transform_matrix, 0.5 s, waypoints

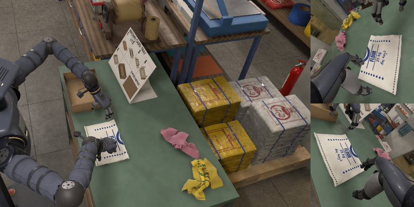R 462 -154 961, 3 0 -100, 83 56 3, 70, tips 15 4 125, 23 89 126, 6 89 126, -10 40 66, -22 39 60. L 502 97 967, -11 6 -99, -69 71 12, 70, tips 15 -4 125, 24 -89 126, 7 -89 125, -10 -40 66, -22 -40 59. Base. Camera 226 -1037 2270, 33 62 -72, 93 -36 11
right matrix: -0.559 0.829 0.030 0.462 0.829 0.559 0.002 -0.154 -0.015 0.026 -1.000 0.961; gripper: 0.070; thumb: 0.015 0.004 0.125; index: 0.023 0.089 0.126; middle: 0.006 0.089 0.126; ring: -0.010 0.040 0.066; little: -0.022 0.039 0.060
left matrix: -0.711 -0.695 -0.108 0.502 -0.702 0.709 0.062 0.097 0.033 0.119 -0.992 0.967; gripper: 0.070; thumb: 0.015 -0.004 0.125; index: 0.024 -0.089 0.126; middle: 0.007 -0.089 0.125; ring: -0.010 -0.040 0.066; little: -0.022 -0.040 0.059
base: 0.000 0.000 0.000

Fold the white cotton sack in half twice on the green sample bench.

right matrix: -0.935 0.354 0.021 0.447 0.354 0.935 -0.006 -0.052 -0.022 0.001 -1.000 0.929; ring: -0.010 0.041 0.065
left matrix: -0.972 -0.236 0.013 0.548 -0.235 0.971 0.050 0.032 -0.025 0.045 -0.999 0.928; middle: 0.007 -0.090 0.126; little: -0.021 -0.040 0.058
